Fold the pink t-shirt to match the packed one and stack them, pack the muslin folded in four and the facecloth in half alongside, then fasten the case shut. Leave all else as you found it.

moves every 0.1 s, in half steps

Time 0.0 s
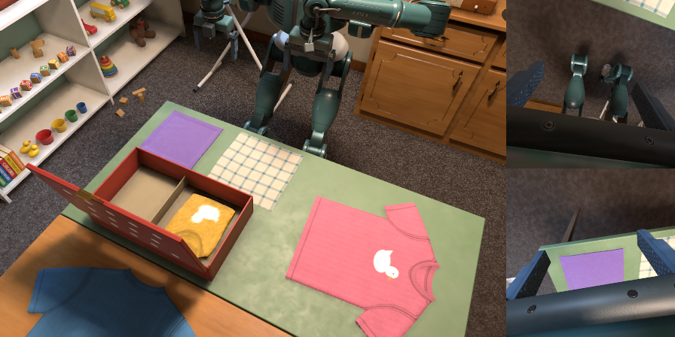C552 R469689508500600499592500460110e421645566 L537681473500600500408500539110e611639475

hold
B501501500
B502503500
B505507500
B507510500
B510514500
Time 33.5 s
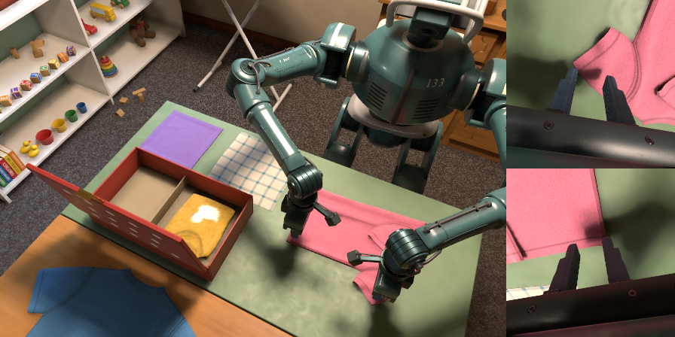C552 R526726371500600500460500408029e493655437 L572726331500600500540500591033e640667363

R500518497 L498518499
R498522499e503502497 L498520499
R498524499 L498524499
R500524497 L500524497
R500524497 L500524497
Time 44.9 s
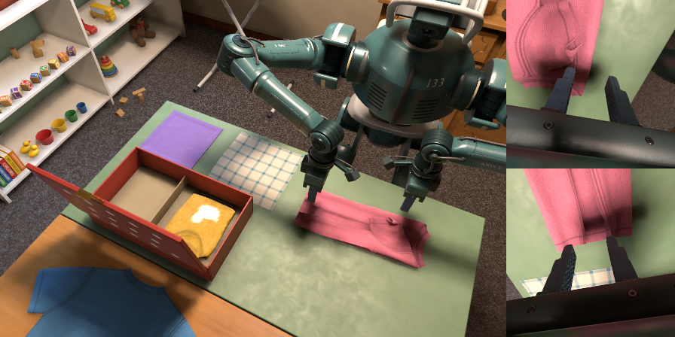C552 R539718394498600495460495408040e488646449 L599718387498600496541505591039e670656363

L500500500500498500500
R502500494500504500500 L503500500500494500500
R506498487500508500500 L506500499499492502500
R508496483501510498500 L507500501499490502500
R508496483501510498500 L507500501500488500500
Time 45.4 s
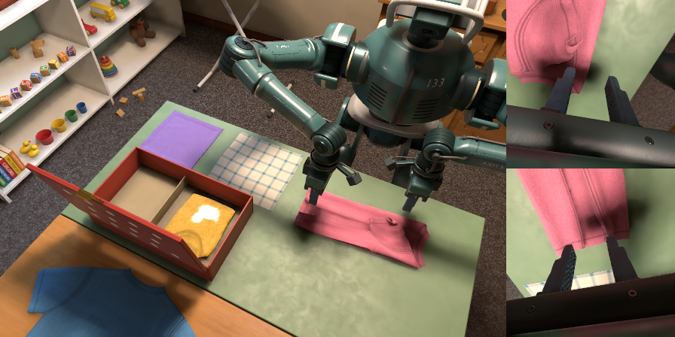C552 R540718391498600496455496411040e490646447 L600718387498600495534506594039e671656363

R509498482500512500500 L507500501502486501500
R512498479500514500500 L510500500502486501500
R514496476500514500500 L513500500502484501500
R513496474501516498500 L512500502500482500500
R515496471501518498500 L512500502500480500500
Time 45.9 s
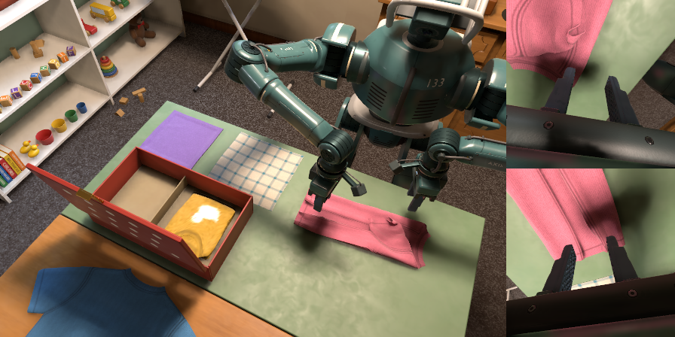C552 R543717385498600497443497418040e493646441 L603718387498600495520505598039e674657364

R518496468500520500500 L511500499502478501500
R523498465500522500500 L514500498502474501500
R524498463501524498500 L516500500502472501500
R527498460501526498500 L517500498502470501500
R530496460501528498500 L515500497502468501500e521494506
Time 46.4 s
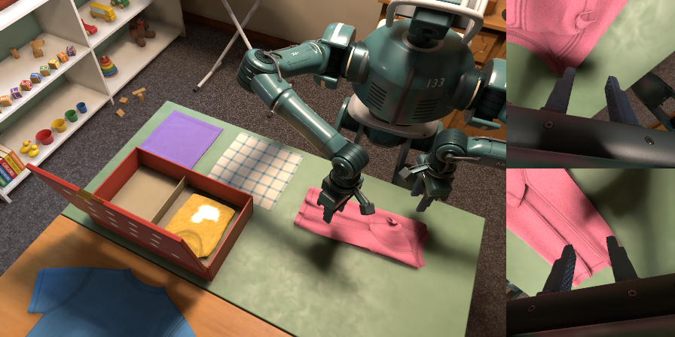C552 R550716375499600499426498433040e501645432 L607718387497600496494504600039e678657365

R534498461501530498500 L515500497500466503500
R538498462500532500500e542496467 L515500497500464503500
R542500464500534500500e546494468 L514500496502462501500
R545500467501534498500 L514500496502462501500
R549500470501534498500 L511502496503464503500
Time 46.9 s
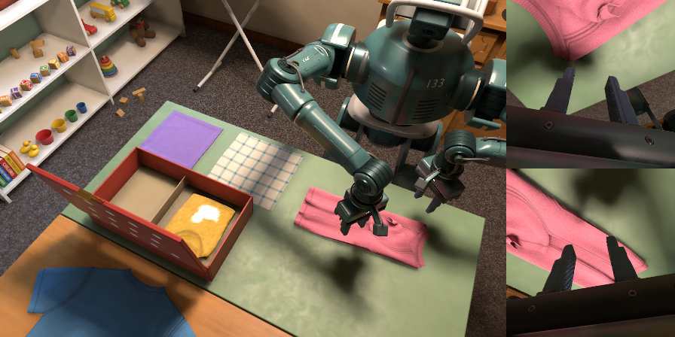C552 R561716366500600500409500458040e513645423 L611718386497600496460502592039e683657367

R551500474500534500497 L511502493503466503500
R553504476500534500500 L511504493503468503500
R554506477498534499500 L509506492503470503500
R554508477498534499500 L508508491503472503500
R552510477500532500500 L508508491503472503497
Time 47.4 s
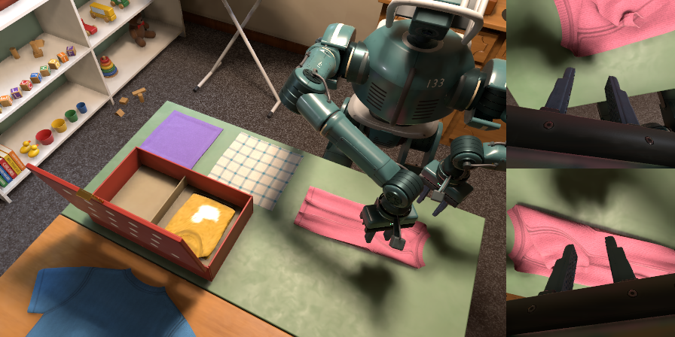C552 R575717359500600500401500489037e526646416 L613720384495600498436498577039e688658368

R550512479500530500500 L505508491503472503500
R549514480500528500500 L503510490502474501500e506502502
R545514482500526500500 L503510490502476501500e505496504
R544514484499526502500 L503510490502478501500e507500503
R542514485499524502500 L502508491502480501500
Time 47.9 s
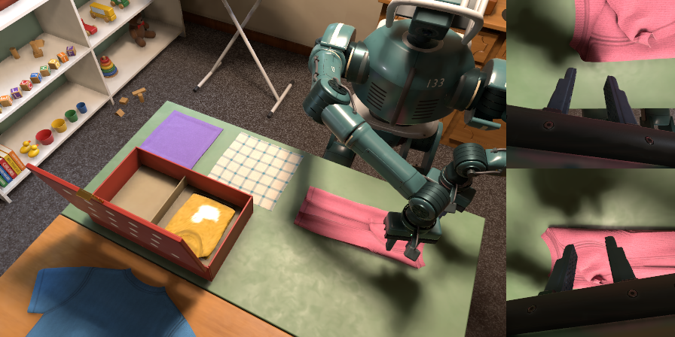C552 R588721354500600500401500515037e539650411 L614722381494600499420496560036e690659369

R540514486500520500500 L502510491502482501500
R534512489498518499500 L502510491502484501500
R530510491498518499500 L501508493502486501500
R527510491500516500500 L499506494502486501500
R525510492500512500500 L499506494502488501500
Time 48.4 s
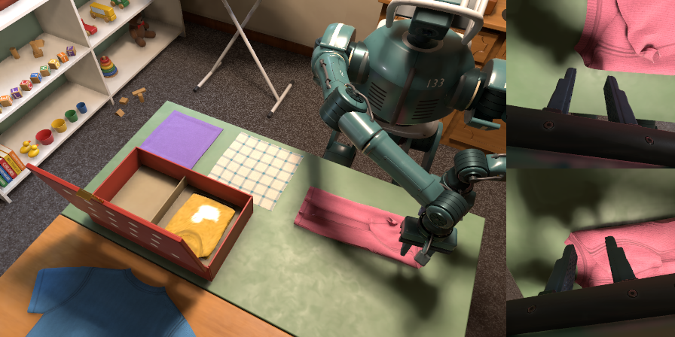C552 R596724351500600500405500531037e549654409 L614725379493600499412494548036e692661369

R523508493500510500500 L499506494502490501500
R521508493500510500500 L499504494502490501500
R519508495500510500500 L499504494502492501500
R515506497500508500500 L498504496500492500500
R510504498500506500500
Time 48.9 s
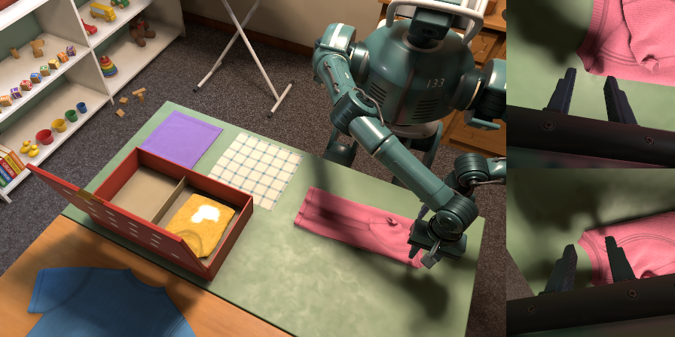C552 R601726350500600500408500539037e555657408 L614726378492600499409493540036e692662369

hold
hold
hold
R498502499 L500504500
R498506499 L500506500
R498510499 L501510498
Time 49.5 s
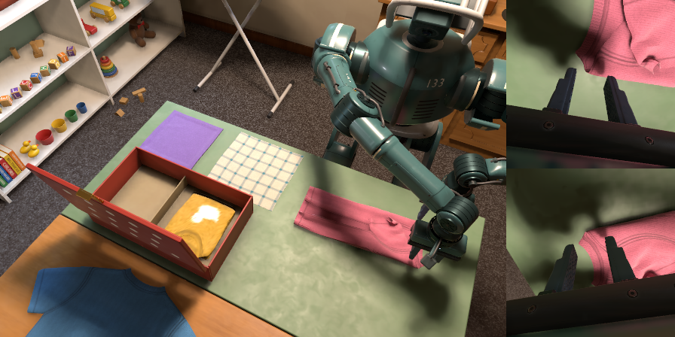C552 R601727350500600500408500540037e556658408 L614726378493600499409493540036e692662369

R500510500 L500512497
R500514500 L498514499
R500518500 L498518499
R498522499 L500520497
R498522499 L500522497
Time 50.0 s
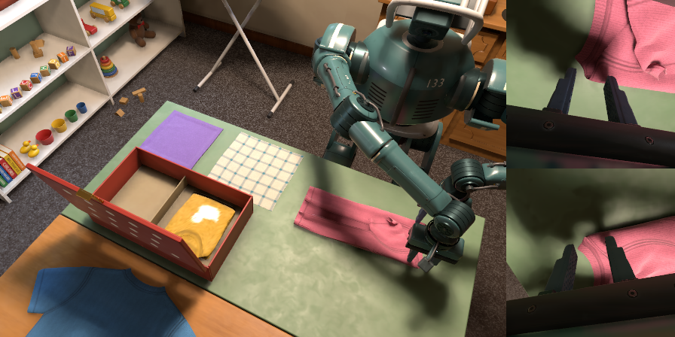C552 R601731350500600500408500539037e556660407 L614731377493600499409493540036e691664369

R498520499 L498522499
R498518499e497516497 L498518499
R498518499e494520498 L498516499
R498514499 L498514499
R500510500 L500510500
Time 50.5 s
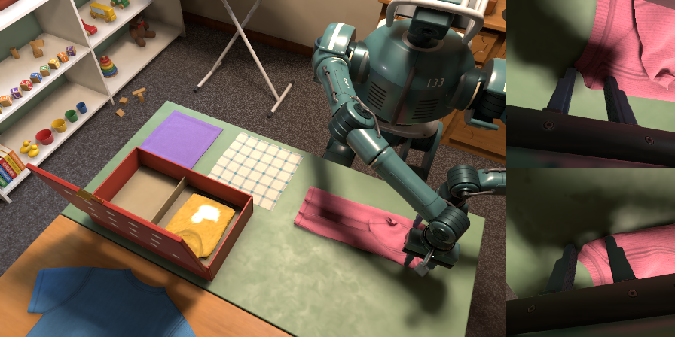C552 R601736349500600500408500539037e555664407 L613736377493600499409493540036e690666368

R501506498 L501506498
L501504498
R500504500
R500504500500500500497
R500504500500500500490
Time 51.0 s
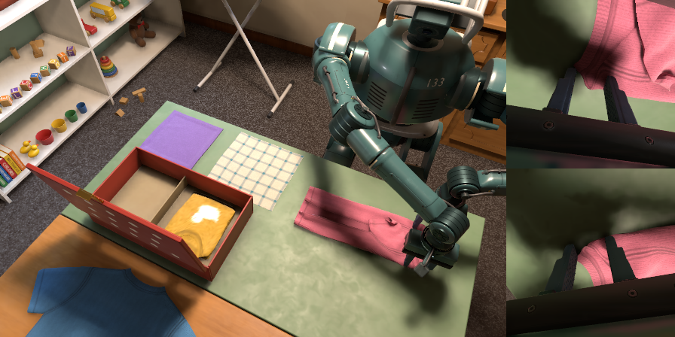C552 R601736349500600500408500540035e556664407 L613736377492600499409493540036e691667368

hold
R501504498498500499509
hold
R500504500
hold
hold
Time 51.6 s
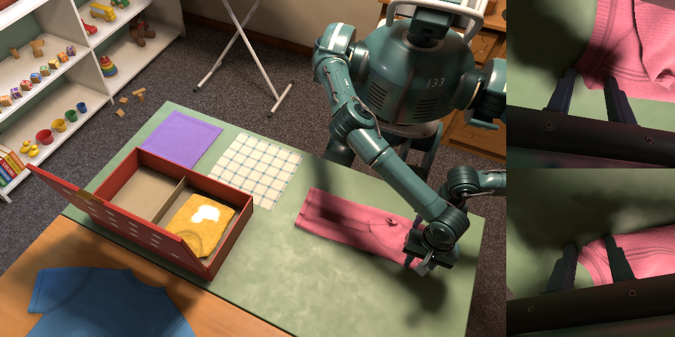C552 R601736349500600500408500539036e556664407 L614736377492600499409493540036e691667368

hold
hold
R497504500500500500496 L497502500500500500495
R496504502500500500490 L496502502500500500490
R493504502 L496504502
R496504502501500498494 L496504502501500498495
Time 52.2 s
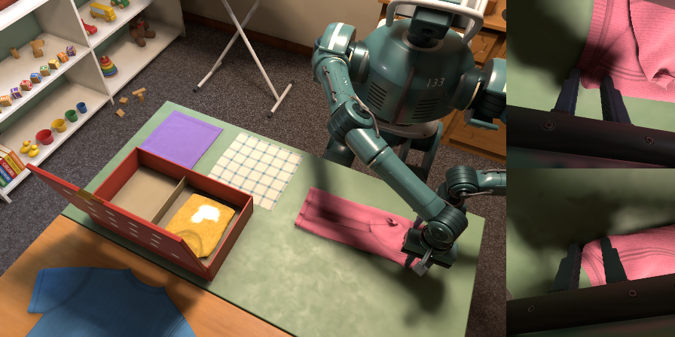C552 R600736350500600500408500540022e555664407 L613736377492600499409493540023e690667368

R496504502 L496502502
R496504502500500500496 L496504502500500500495
R495504503 L496504502
R496504502500500500495 L496504502500500500495
R495504503 L495504503
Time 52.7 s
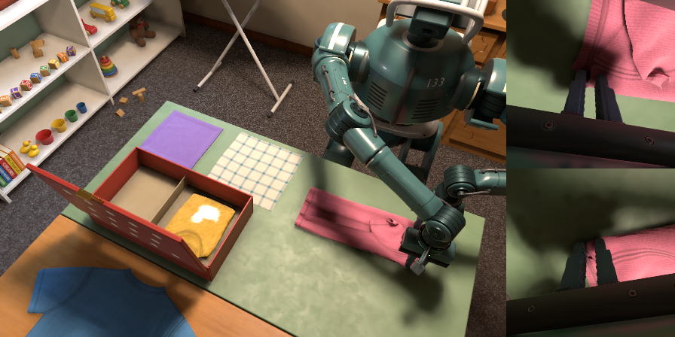C552 R599736350500600500408500539013e553663407 L611736377492600499409493540013e689667367

R495504503500500500493 L496504502501500498493
R493504502500500500495 L495504503501500498494
R493504502500500500495 L495504503
R493504502 L495504503
L496504502
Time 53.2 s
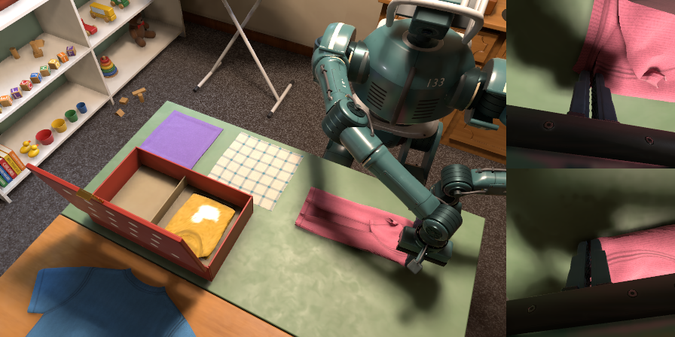C552 R598736351500600500408500539004e551662407 L610736378492600500409493540005e687666366

hold
R497504500 L499504502
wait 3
R497496500501500498500 L499496502
R497488500 L499488502498500499500
R497480500501500498500 L497480500
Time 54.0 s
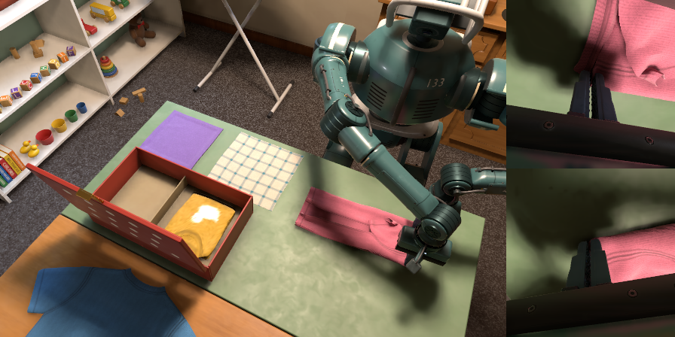C552 R597735351501600500408501540003e550662407 L610735378493600499409494540005e686666366

R497476500501500498500 L496476502498500499500
R497474500501500498500 L496476502e494478501
R496474502503500497500 L495474503498500499500e490478500
R493472502 L492472504497500497500
R490468502503500497500 L491468505
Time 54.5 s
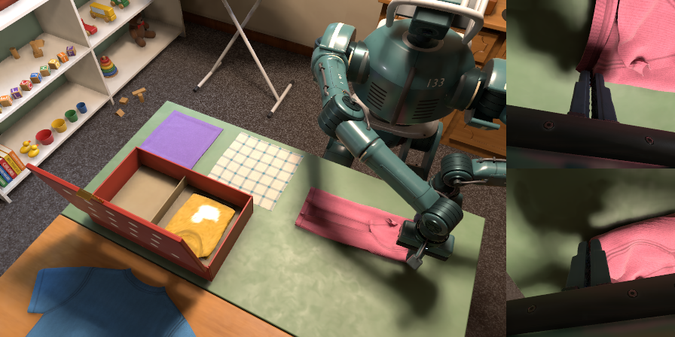C552 R596728351503600502408502539003e548658408 L608728379494600497408496540005e684661366

R489466504501500496500 L488466506500500497500
R485464506 L485464506498500496500
R477460510498500499500 L477460510498500496500
R472458513500500497500 L472458513498500496500
R465458515498500496500 L465458515498500496500
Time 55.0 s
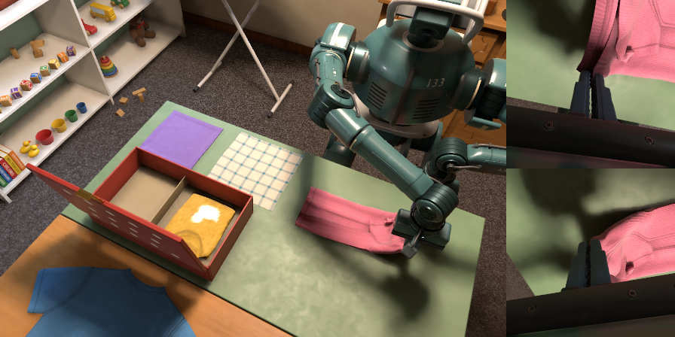C552 R591718353505600501408505539003e540652410 L603718381497600496408499540005e677655365

R458460517498500496500 L461462517498500496500
R453464521 L455466521498500496500
R448468523500500497500 L448468523498500496500e432468502
R444470525498500496500 L442470525499500494500
R438472527498500496500 L436472528498500493500
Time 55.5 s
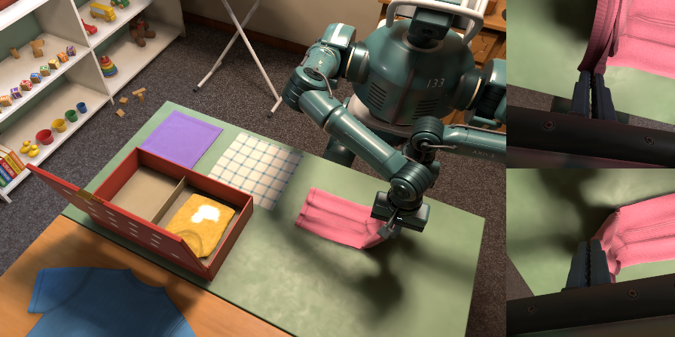C552 R578708359509600499408508539003e525645417 L590708387502600494408504540005e660648365

R433478529498500496500 L432478530497500495500
R432486530501500496500 L432486530498500496500
R431494532501500496500e439490544 L432494530498500496500
R432502530498500496500 L432502530498500496500
R431510529498500496500 L434510531498500496500
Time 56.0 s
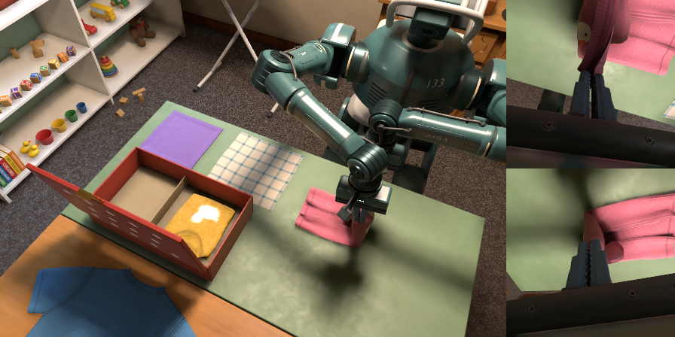C552 R560705367513599498409513539003e508642428 L572705395507599492409509540005e636644369

R431516529498500496500 L434518531498500496500e419502530
R436522528 L436522528498500496500
R443522526500500497500 L440522527498502496500
R448526523498500496500 L448526523498502496500
R453528521498500496500 L453528521497500497500
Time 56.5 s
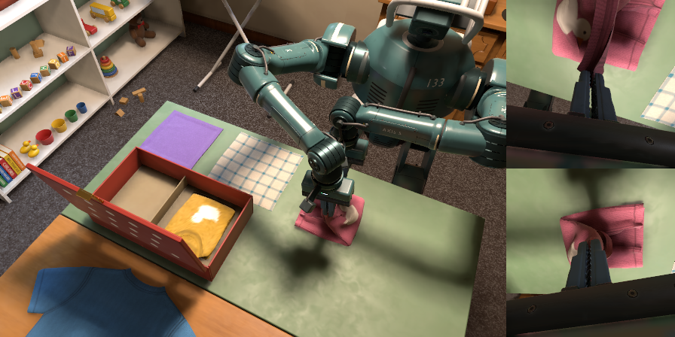C552 R543711375516599497409516539003e494646439 L556710402512599490410515540005e617647377

R458534517 L458532520497500497500
R465536515500500497500 L463536517498500496500
R470538512498500496500 L470540512498500496500
R474538510 L476538511
R483534509498502499500 L484534507498500499500
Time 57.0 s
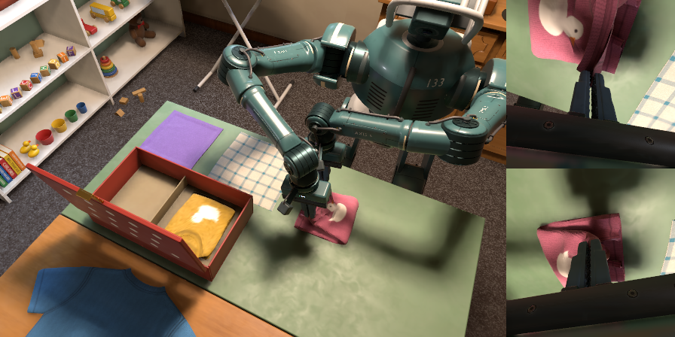C552 R534720379519598495410519538003e488652446 L546720406515598488410519540005e606653383

R489530504500502497500 L489530504498500499500
R492528504500500497500 L492528504500500497500
R493526502 L493526505500500497500e486510512
R496524502498500499500 L495524503498500499500
R496522502498500499500 L496522502498500499500
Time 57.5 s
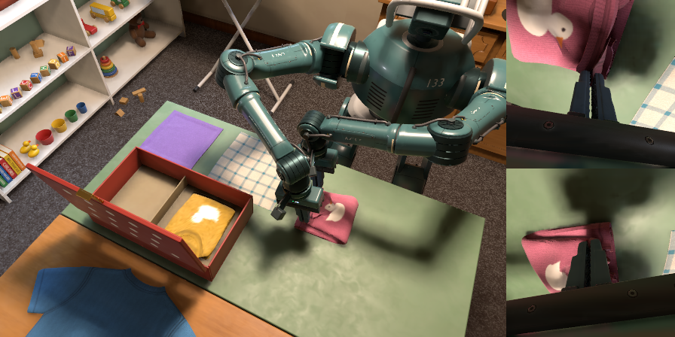C552 R532728380521598495410521539003e486656447 L544728407517598487411521539005e602657386

R497522500498500499500 L497522500500500497500
R497520500498500499500 L499520502
R500512500 L500512500
L500504500
hold
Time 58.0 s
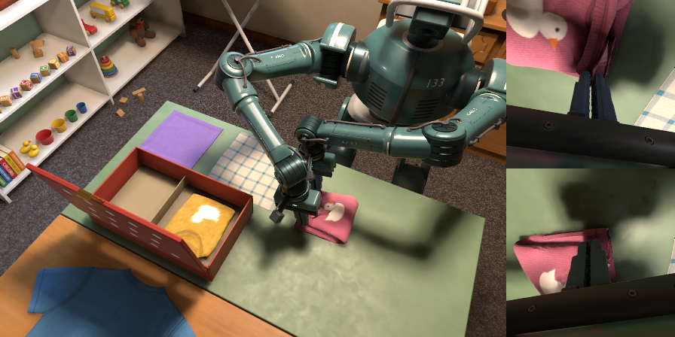C552 R531732380522597494410522538003e486658447 L543731407518597487411522539005e600659387

hold
R497500500502500501510 L497500500500500503503
R493500502502500504508 L495500503502500504507
R493500502502500504500 L493500502502500504500
R493500502503500505505 L493500502503500505506
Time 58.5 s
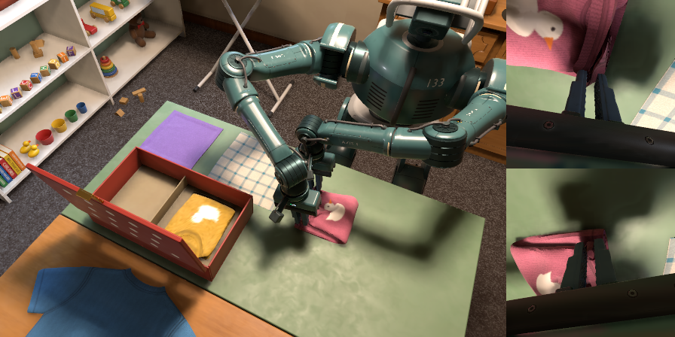C552 R530732380519598495410520539011e486658447 L542731408516598487410519540016e601659387

R492500504502500507500 L493498502502500507500
R492498504502500507510 L493500505502500507505
R492498504502500504500 L492500504503500505500
R493500502503500505505 L492500504503500505505
R493502502503500505500 L492500504502500504500
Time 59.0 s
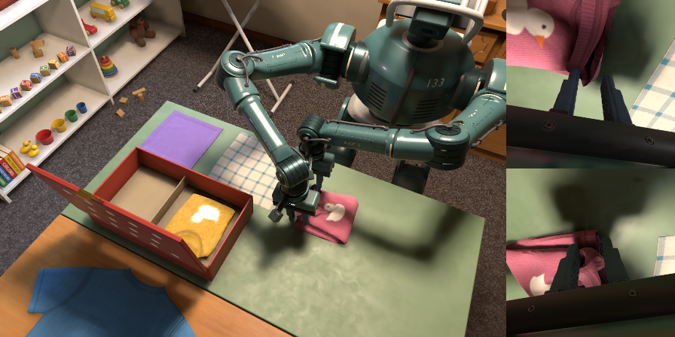C552 R528732381514599498409513539028e486657446 L540731409510599490409513540028e602660386

R493500505502500507505e505488497 L492500504501500506505
R491500505502500507500 L492500504502500507500
R492500504502500504500 L492500504503500505500
R489500504502500504500 L489500504503500505500
R486500504502500504500 L486500504502500504500
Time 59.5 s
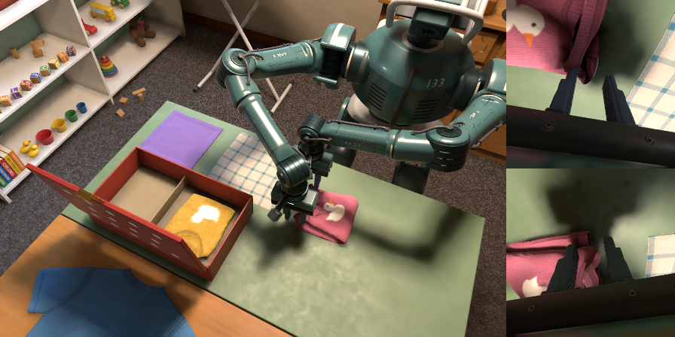C552 R526731382509600500408508539033e487655446 L538731410505600492409508540033e602660385

R485498506502500504500 L485498506502500504500
R484498507502500504503 L485498509502500504503
R487498507502500504500 L487498507502500504500
R491498505502500504500 L489498504502500504500
R496496502502500504500 L495496503
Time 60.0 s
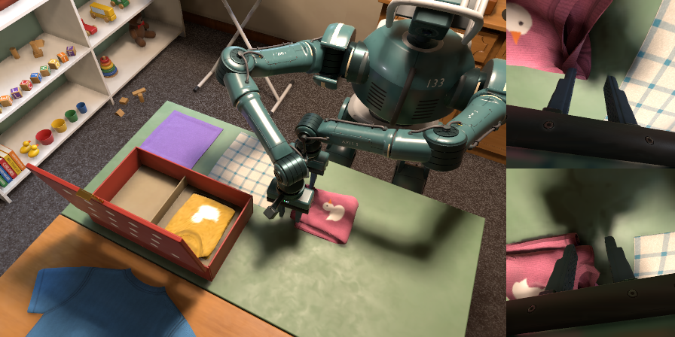C552 R522731384505600501408504539036e487654447 L534731411502600494409504540036e601661386

R497494500 L499494502500500503500
R498488499 L500488503e503488500
R500482497500500500503 L502482504e500482503
R503476497 L503476505500500500503
R503472497 L506472505
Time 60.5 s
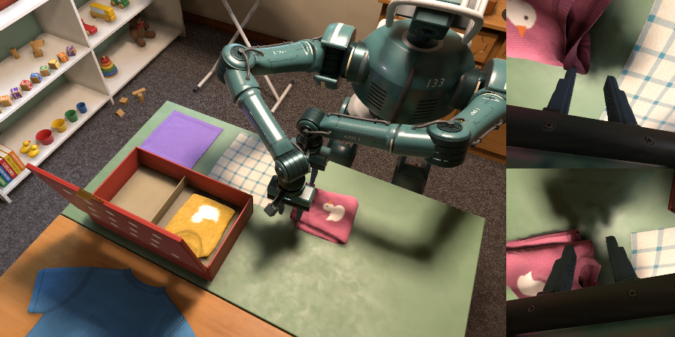C552 R522726383505600502408504539039e487652447 L535726413501600494409503540036e601658386

R501466496 L506466505
R501462496 L508464506500500500504
R502460494 L508460506
R503460493 L509460505
R503474497 L507474503
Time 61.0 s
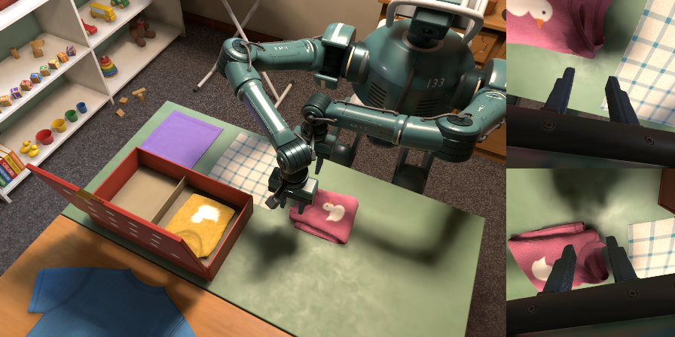C552 R523716382505600501408504539039e488648448 L537716414501600494409503540040e604653386

hold
R500500500
hold
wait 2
L506498499501504498500
R503500500500500500503 L514496498501506498500
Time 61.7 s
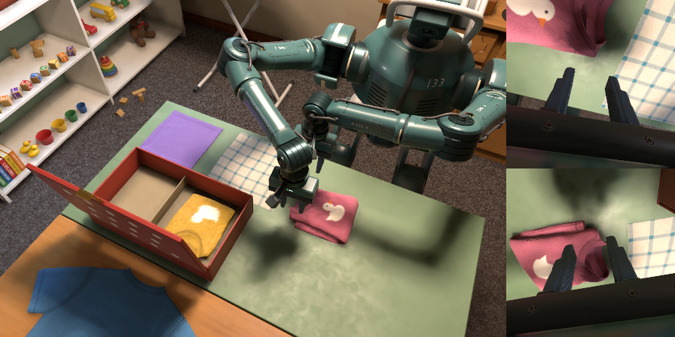C552 R523716382505600502408504539039e488648448 L538716414501600494409503541040e604652385

L520494498500508500500
R504500498 L521492499500510500500
R503500500499500502500 L524492499502510501500
R503502500 L525492497503510500500
R504500498 L528492497503512500500
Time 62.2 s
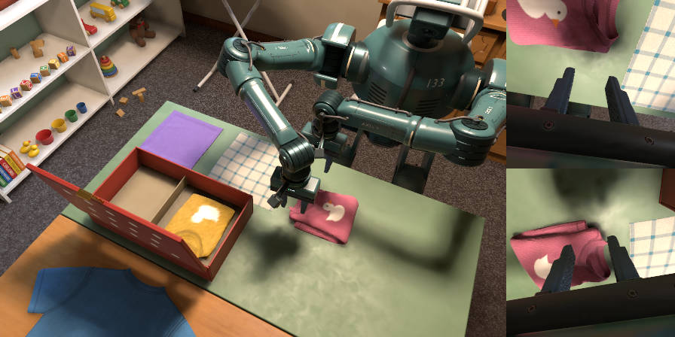C552 R524716382504600501408503539042e488648447 L544714414500600495413503549040e609651381

R504500498500500500503 L531490497501514498500e525488484
R506500499 L537488496501516498500e529486483
R506500499500500503500 L541488494503518500500
R507500498 L545488492503520500500
R508500499499500502504 L546488491503522500500
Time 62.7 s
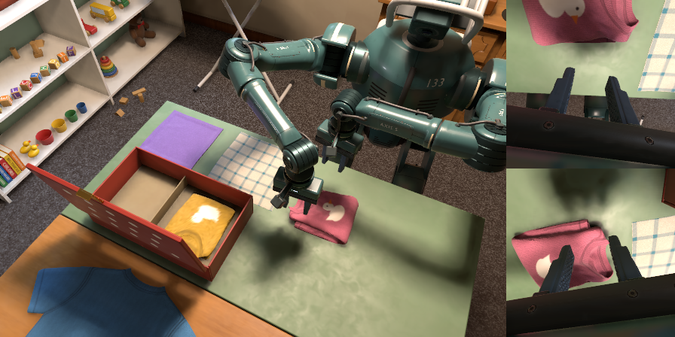C552 R525716381503600501408502539045e489647446 L554711412500600497422502562040e618649375

R510500500 L549486490503524500500
R511500499499500502500 L551488487501526498500
R511500499 L555488483501528498500
R511500499500500503505 L556490481504528498497
R513500500 L556492478504530498500
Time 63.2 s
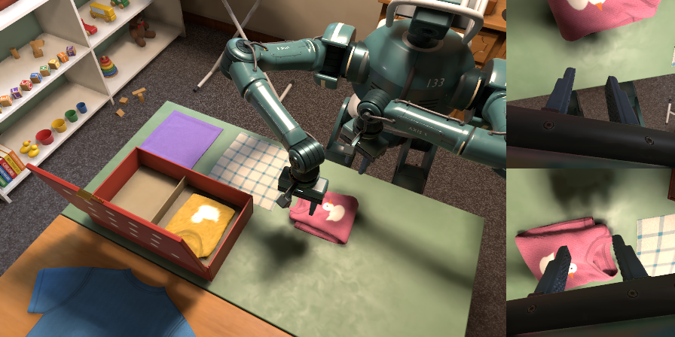C552 R528716381501600500408501539054e490647445 L568707408500600499440500580037e631650368

R516500500499500502500 L556494475501534498500e559502481
R516500500e508488496 L557494474500536500500
R514500501499500502505e508490493 L557494474500536500500
R516502503 L555496470501536498500
R518504507 L553496468501538498500
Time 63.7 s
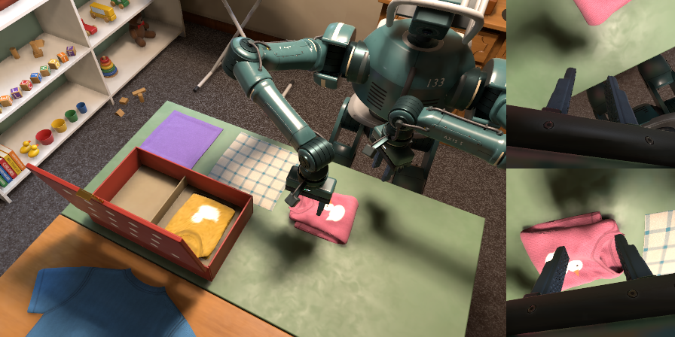C552 R532716381500600500408500539059e492645443 L583706401500600500469500595037e648652364

R519506508 L552496470498536499500
R521506509500500500504 L549496470498534499500
R521508509 L545498469500532500500
R520510511 L542498470500532500497
R520510511 L539498470500530500497
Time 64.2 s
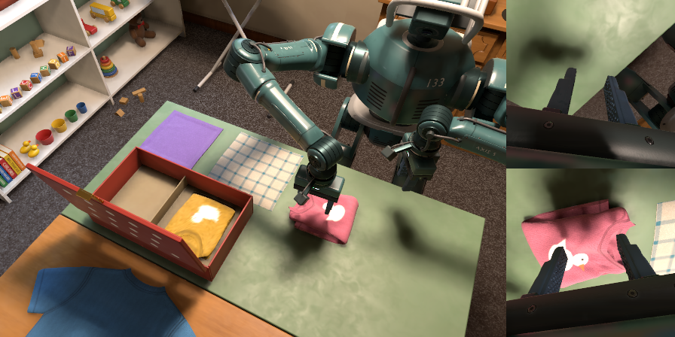C552 R538718384500600500408500539063e493645442 L596705393500600500501500600034e664656362

R518508512500500500504 L537498473500528500500
R520508511 L533498475500526500500
R518508509 L528498474498522499500
R515508510 L524500476498520499500
R512506510 L522500479500518500500
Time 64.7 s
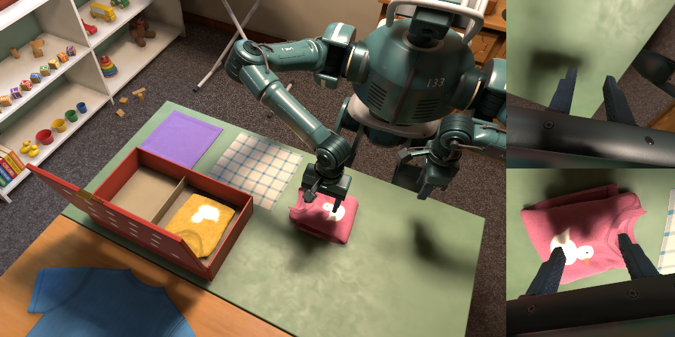C552 R543720387500600500408500539067e494645441 L605705386500600500523500597034e676659364

R514506508 L521500481500516500500
R512506507500500500503 L518500481500514500500
R509506505 L515500484500512500500
R509504505 L513500487500512500500
R508504506 L511500486498510499500
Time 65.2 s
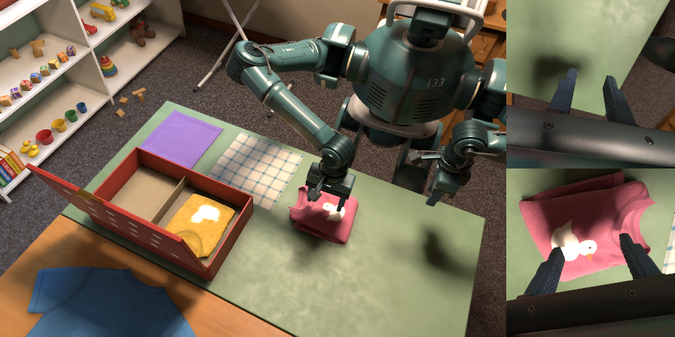C552 R546722388500600500408500540070e495645440 L609705382500600500536500593034e682661365

R508504506 L510500488498510499500
L506500492
hold
hold
hold
R500502500
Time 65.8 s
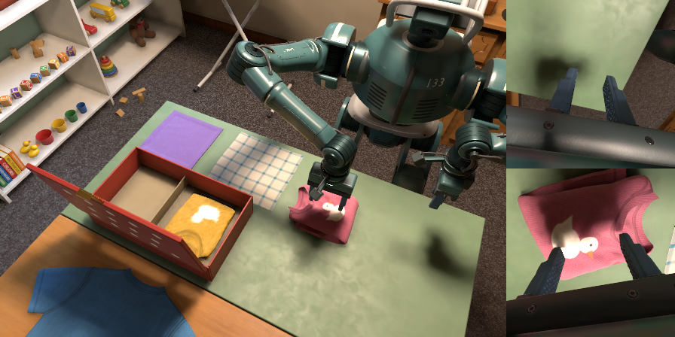C552 R547722389500600500408500539070e495645439 L611705380500600500540500592034e683661366

R500504500
R500508500
R501510498
R501512498
R500514500
